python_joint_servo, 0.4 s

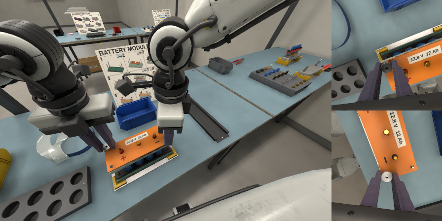R joints 151 16 -132 122 -40 55 172, 324 -83 119, 0 0 -100, 96 -28 0, 23. L joints 102 35 -83 120 -75 96 -95, 349 103 119, 0 -1 -100, -2 -100 1, 24. Torso joints 305. Base. Camera 148 -24 426, 68 -20 -71, -28 -96 0
right.servo_j([2.628, 0.279, -2.302, 2.128, -0.691, 0.963, 3.010])
right.gripper.move(0.023)
left.servo_j([1.778, 0.608, -1.451, 2.088, -1.306, 1.678, -1.659])
left.gripper.move(0.024)
torso.move(0.305)
base.move(0.000, 0.000, 0.000)

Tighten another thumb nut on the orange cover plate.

right.servo_j([2.627, 0.281, -2.303, 2.124, -0.691, 0.965, 3.007])
right.gripper.move(0.033)
left.servo_j([1.779, 0.609, -1.452, 2.090, -1.303, 1.684, -1.664])
left.gripper.move(0.037)
